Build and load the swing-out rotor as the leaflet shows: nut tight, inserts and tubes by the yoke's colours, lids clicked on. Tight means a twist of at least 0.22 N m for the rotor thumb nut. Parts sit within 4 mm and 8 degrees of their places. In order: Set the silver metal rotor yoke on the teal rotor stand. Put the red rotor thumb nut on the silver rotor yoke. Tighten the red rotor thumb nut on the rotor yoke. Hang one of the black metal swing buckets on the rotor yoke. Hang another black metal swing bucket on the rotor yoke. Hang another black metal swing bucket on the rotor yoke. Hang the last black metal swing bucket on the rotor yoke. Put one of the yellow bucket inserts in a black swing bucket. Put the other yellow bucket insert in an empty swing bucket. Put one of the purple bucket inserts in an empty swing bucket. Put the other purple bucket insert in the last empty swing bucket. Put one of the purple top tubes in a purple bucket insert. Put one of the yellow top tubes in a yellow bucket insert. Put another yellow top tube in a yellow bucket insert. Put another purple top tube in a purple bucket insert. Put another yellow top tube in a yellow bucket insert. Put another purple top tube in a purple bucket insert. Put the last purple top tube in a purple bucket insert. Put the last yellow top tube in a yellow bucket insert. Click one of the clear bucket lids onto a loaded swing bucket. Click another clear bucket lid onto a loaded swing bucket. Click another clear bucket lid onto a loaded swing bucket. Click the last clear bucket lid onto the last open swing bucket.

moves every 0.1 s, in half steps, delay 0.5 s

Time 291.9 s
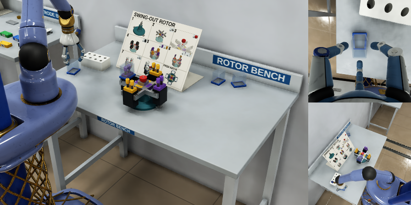C532 R395716697500600500563500422061t500461646i533520646m467519646e380594643

hold
Rt500502500i498499500m502499500
Rt500504500i496497500m504498500
hold
Rt500504500i496497500m504498500
Rt500504500i496498500m504498500
Ri496498500m504498500
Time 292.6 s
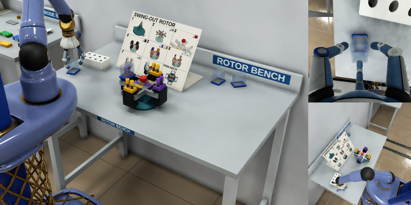C532 R395719697500600500563500422061t500461646i533520646m467519646e380595644

Rt500504500i496498500m504498500
Ri500500501m499500500
Ri495497499m505497499
Rt500508497i487493495m513492495
Rt500514495i480488490m521488491
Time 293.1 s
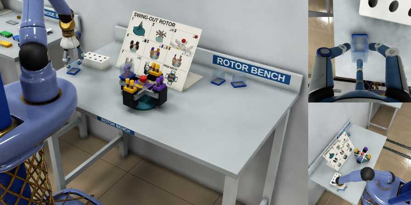C532 R395719697500600500563500422048t500468646i527516647m472516647e380595644

Rt500515494i480488490
R500498500i481489491
R500486500
R501472496500498500500
R512454481500494500500t500514495
R526442461500486500500
R542444441500480500500
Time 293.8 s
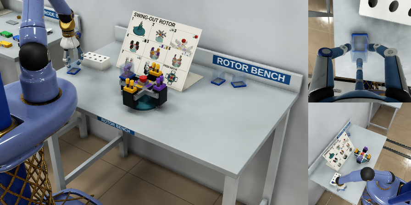C532 R395719697500600500563500422043t500470646i525515646m475514646e380595644

R553454426500474500500
R558462419498472498500
R559466417498472498500
R558468419498470498500
R559466417498470498500
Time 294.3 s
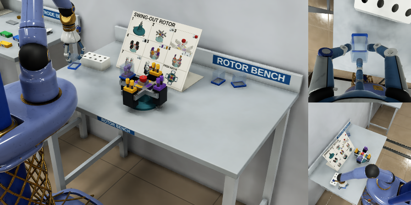C532 R398708691500600501568501427043t500470646i525515646m475514646e381589637

R562466418498472500500
R562468420498472500500i482488492
R564466422498470498500
R564466422498470498500
R567466423498472498500
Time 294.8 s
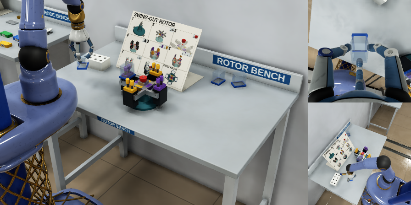C532 R415697666500600501587500450043t500470646i525515646m475514646e390576614

R569466425498472498500
R570468427498470498500
R572468428498470498500
R572466430498472498500
R574466430498472498500
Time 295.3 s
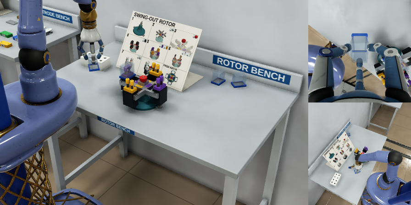C532 R433687645500600501597500476042t500470646i525515646m475514646e392572597

R576466429498470498500
R576470429498470498500i482487492m518492493
R574476430498470498500
R569486435498470498500
R556502450498472498500
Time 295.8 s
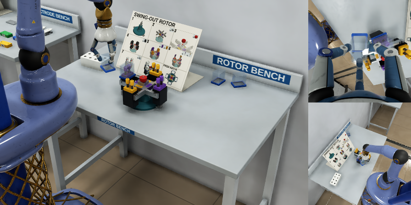C532 R451678625500600501600500503042t500470646i525515646m476514646e393572590

R540516466498476498500i481487491m516491493
R522520481500484498500
R508520492500490498500
R502512498
hold
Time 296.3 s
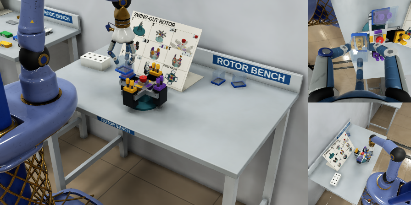C532 R470674608499600501595500531042t500470646i526514646m477515646e399573594

hold
hold
hold
R500512500500504500500t500515495m515490493
R502526500500506500500
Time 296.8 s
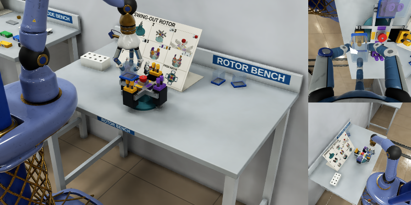C532 R473678605500600500592500540042t500470646i526514646m477514645e403574597

R502542500500506502500
R500552500
R500542500
R500526500
R500512498e505504513
Re500502508
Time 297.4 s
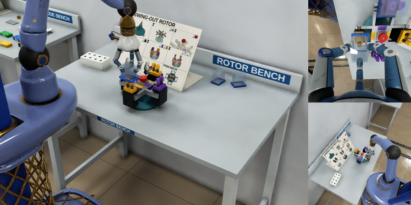C532 R473680605500600500593500537042t500470646i526514646m477514645e404574598

hold
R500500500
hold
hold
hold
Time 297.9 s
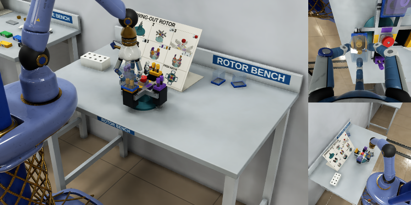C532 R473690605499600500593501536042t500469646i526514646m476514645e409577603

R500498500500498502500
R502500500
R502502500500498502500
hold
R500502500
R500506500
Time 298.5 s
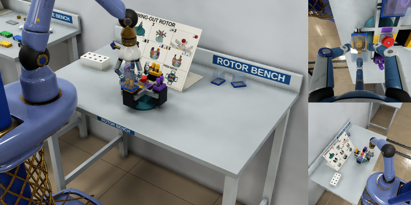C532 R473690605499600500593501536042t500469646i526514646m476514645e409577603

R500508500
R500508500
hold
hold
Rm514491494
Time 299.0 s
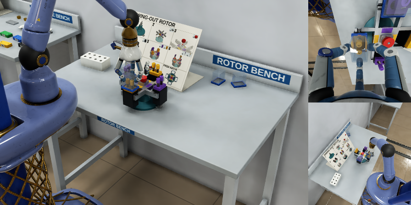C532 R473691605498600501593502537042t500469646i526514646m476514645e411577604

hold
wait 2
R500500498
R500502498
R500504500
R498506500
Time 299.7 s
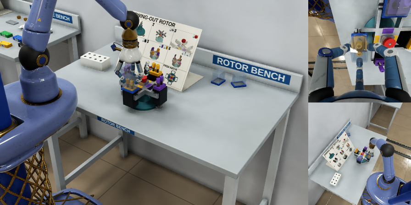C532 R473692605498600501593502537042t500469646i526514646m476514646e411578605

R498506500
R500504500
hold
hold
R500502500t501516494i481486490m513492494
R500506500
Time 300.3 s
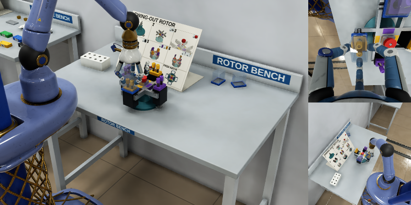C532 R473693605498600501593502537042t500469646i526514646m476514646e412578605

R500506500
R500506500
hold
hold
R500502500t500508497i490493496m507496498
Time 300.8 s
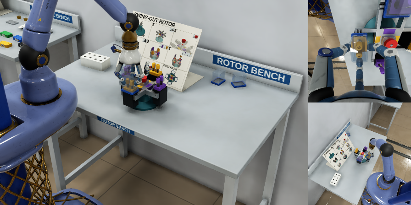C532 R473694605498600501593502537042t500469646i526514646m476514645e412578605

R500500500t500501500i499500500m501500500
R500500500t500499500i501500500m499500500
R500500500t500499500i501500500m499501500
Rt500498500i501500500m498501500
R500498500t500498500i502501500m498501500
R500486500t500493500i507504500m493504500
R498472500
R493454504500492500500t500496500i504503500m494503500
R487444507500484500500m497502501
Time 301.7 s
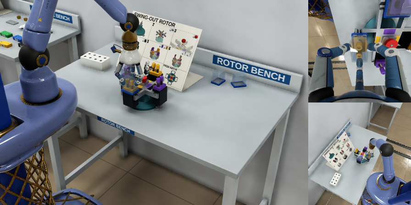C532 R473694605498600501593502537046t500467646i527515646m475515646e412578605

R484450510500482500500
R484468512498480500500
R488482509498484502500
R491490506500490502500
hold
